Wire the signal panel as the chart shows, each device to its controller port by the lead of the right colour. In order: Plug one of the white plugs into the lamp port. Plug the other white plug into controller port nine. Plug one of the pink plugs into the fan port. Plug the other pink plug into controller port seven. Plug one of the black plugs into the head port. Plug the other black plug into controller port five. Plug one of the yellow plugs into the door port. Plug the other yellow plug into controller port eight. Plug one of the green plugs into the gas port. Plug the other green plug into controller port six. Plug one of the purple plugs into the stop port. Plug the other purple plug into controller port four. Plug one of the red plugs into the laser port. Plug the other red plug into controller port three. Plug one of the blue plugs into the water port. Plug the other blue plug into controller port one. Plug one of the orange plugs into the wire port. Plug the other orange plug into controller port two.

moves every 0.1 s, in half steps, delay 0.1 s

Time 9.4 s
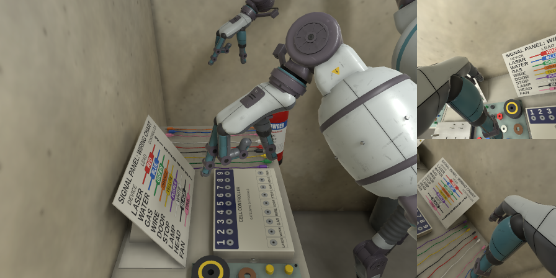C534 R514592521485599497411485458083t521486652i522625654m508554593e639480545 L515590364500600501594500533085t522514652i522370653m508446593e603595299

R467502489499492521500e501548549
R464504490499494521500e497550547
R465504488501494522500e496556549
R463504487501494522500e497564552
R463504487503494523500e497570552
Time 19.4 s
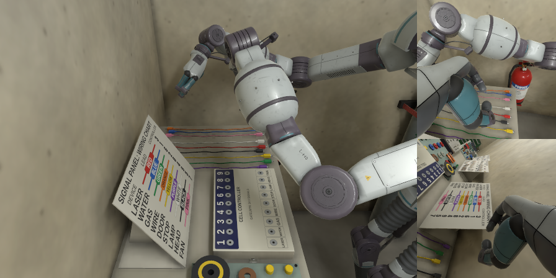C534 R470617497446584488486477404011t524535633i526578635m508554593e596622559 L537611492541590516537500407010t524464634i526421635m508446593e567622372

R487504495496494502500t500503501i500503501m500500501 L530606520503528490500t500500499i500500501m500500501
R487504495497494501500i499504501 L527608521502526492500t500497501i500498501m500500501
R486504496497494501500t500502500 L525608520501524491500t500500501i500498501
R486502496496492502500 L524608522500522493500t501495498i501506497m500500497
R486504496496492502500 L521610524500520493500t500498500i500499500m500499500
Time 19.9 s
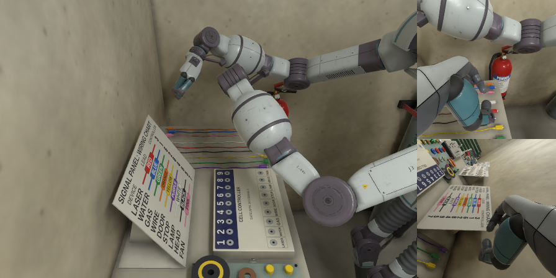C534 R467618496446582482493474404008t524538634i526579635m508554593e593622555 L545639497551586507513500401008t524463633i527423635m508446593e574635379

R487506495497494501500 L519608527500518493500i499497501m500500501e520530533
R486506496497494501500 L515606530501514491500m500500502e520524537
R486506496496492502500 L509604536501510491500
R484504495496490502500 L501598549501506491500
R483506494495492501500 L490590564499502490500e495484567
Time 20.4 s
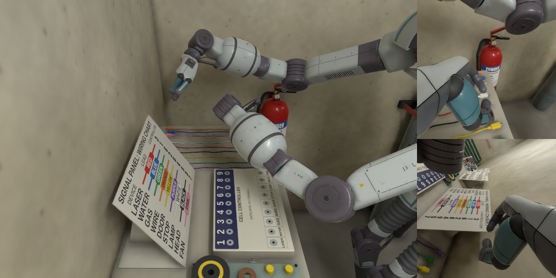C534 R464619494446581476499471404008t524538633i526579635m508554593e591622552 L549664504558582500500500400007t524461633i526422635m508446593e578641388

R481504496495492501500 L475578576499500490500e474448578
R486504496496492502500 L461562577500500493500e470430589
R492504498 L472534551500498496500e483452564
L489512519
R501498498
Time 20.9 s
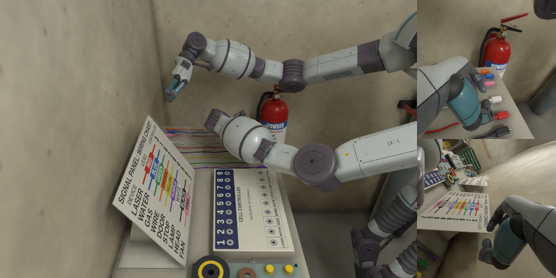C534 R460621493447579469506467406008t524538633i526579635m508554593e587621548 L544682521566575499499499400007t524462633i526422635m508446593e574630409

hold
hold
hold
R497502505 L498502503
L498500503
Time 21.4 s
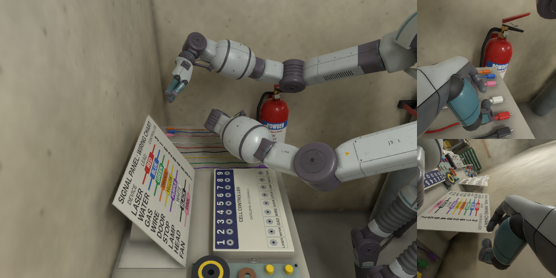C534 R460621493447579469506468406008t524538633i526579635m508554593e587621548 L544682521565576499499500400007t524462633i526422635m508446593e574631408

R499500502
hold
hold
hold
L500502500501500503500
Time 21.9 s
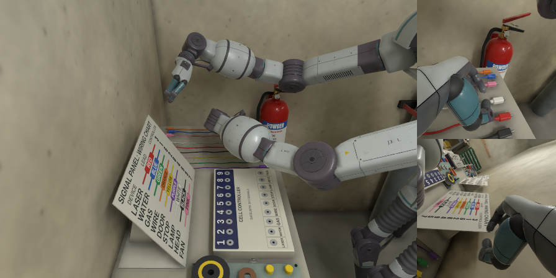C534 R460621493447579469506468406008t524538633i526579635m508554593e587621548 L544682521565576499499500400007t524462633i526422635m508446593e574630408

L503506499501500505500e495498490
L505508499500502507500e493494484
L507508500500502507500e492492486
L506510501501500505500e494494487
L504512500500500504500e493494489
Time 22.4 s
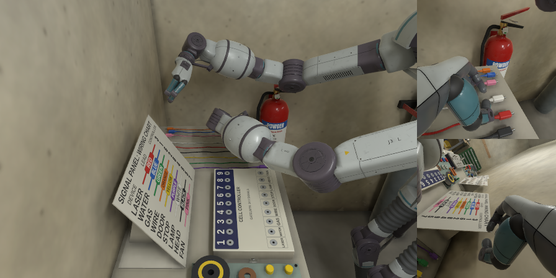C534 R460621493447579469506468406008t524538633i526579635m508554593e587620548 L545684521560580499499500400007t524462633i526422635m508446593e573629405

L504512500500500504500e493494491
L503512499e494494494
L500510500e493492496
L500510500e494492499
L502514501e496494500
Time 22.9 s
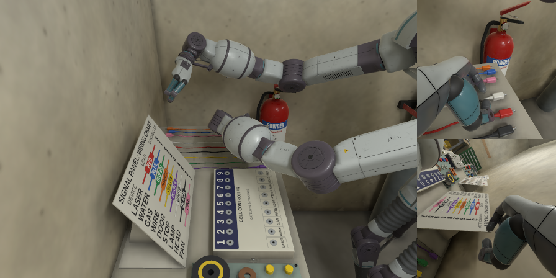C534 R460621493447579469506468406008t524538633i526579635m508554593e587621548 L545687521559581499498500400007t524462633i526422635m508446593e571627404

L498510499e496490500
L500512500e496492502
L500510500e496492502
L500512500e496494502
L500500500e500502500
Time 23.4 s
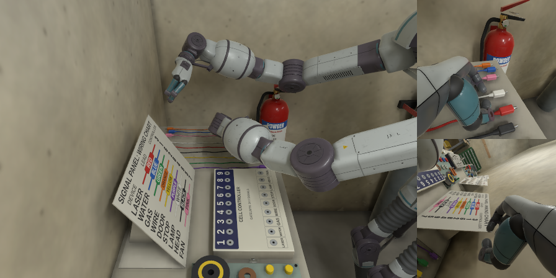C534 R460621493447579469506468406008t524538633i526579635m508554593e587621548 L545689521559581499498500400007t525461633i526422635m508446593e570625404

hold
hold
hold
Lt499501500
hold
L500498500t499501501
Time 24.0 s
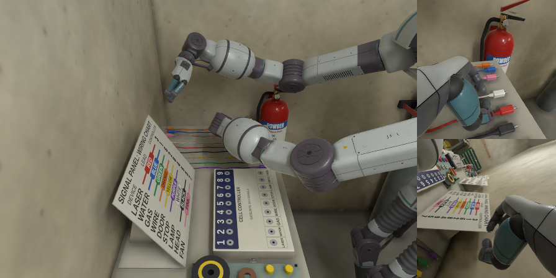C534 R460621493447579469506468406008t524538633i526579635m508554593e587621548 L545689521559581499499500400007t524462633i526422635m508446593e570626404

L502488501493500503500t499501501
L506478501488500504500e483468494
R500498500 L515476502489500503500e480464490
L522486499t500499500e484474484
L527496498497500501500
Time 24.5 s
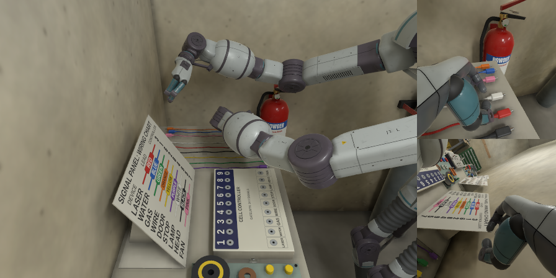C534 R460621493447579469506468406008t524538633i526579635m508554593e587621548 L547685521557582494499494400008t524463634i526422635m508446593e567620402

L524500498499500502500
L519512500500500504500
L512518503501500505500
L506514513
L502508520500500500500
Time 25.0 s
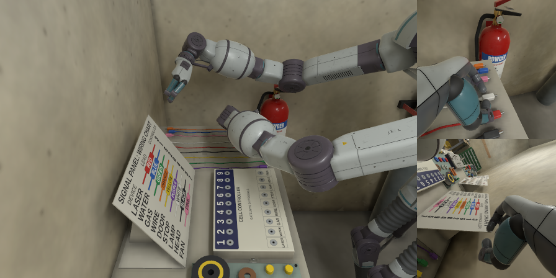C534 R460621493447579469506468406008t524538633i526579635m508554593e587620548 L552687521554584494499493400007t524462633i526422635m508446593e567620400

L502506524499498497500
L502504524500496496500
L500504523501494494500t500499499
L500504519502496492500
hold
